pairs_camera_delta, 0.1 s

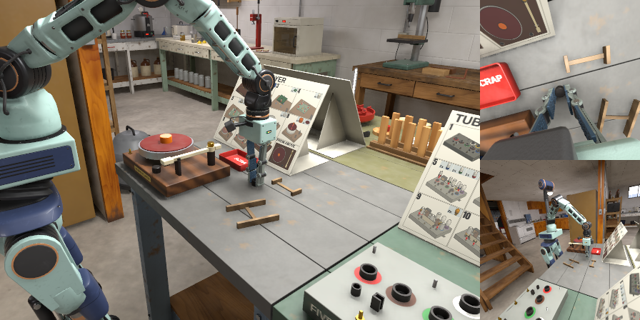R 47 49 1035, 0 92 40, 61 32 -72, 23. Base. Camera 487, 0 -92 -40

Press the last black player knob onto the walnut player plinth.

position x=+0 y=+0 z=+0 grip=-23 | base forward=+0 left=+0 turn_left=+0.0
